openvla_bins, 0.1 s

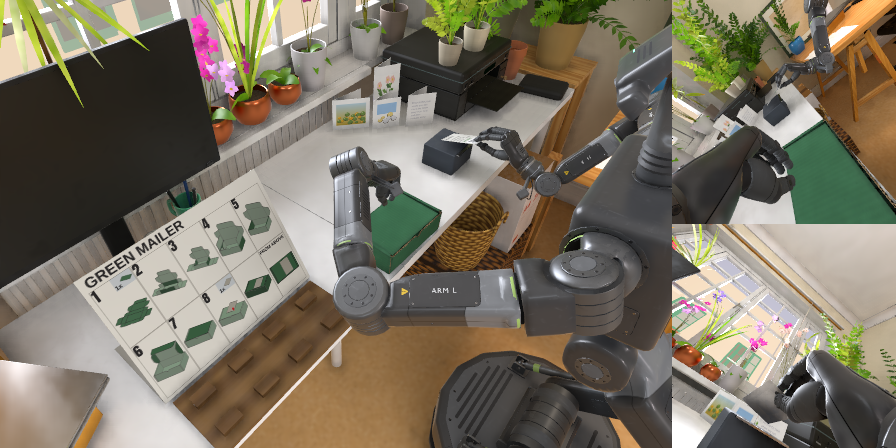R 419 -241 1325, -74 -28 62, -18 -80 -58, 0, tips 16 43 124, 20 54 125, 3 51 125, -12 50 121, -27 50 110. L 128 -64 1130, 11 60 79, -62 67 -42, 7, tips 15 -36 125, 21 -57 126, 4 -58 125, -13 -58 122, -28 -60 109. Base. Camera 1609, -2 -72 -69

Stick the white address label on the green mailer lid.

128 128 128 128 128 128 0 128 128 128 128 128 128 128 128 128 128 128 128 128 128 128 128 128 128 128 128 128 18 128 128 128 128 128 128 128 128 128 128 128 128 128 128 128 128 128 128
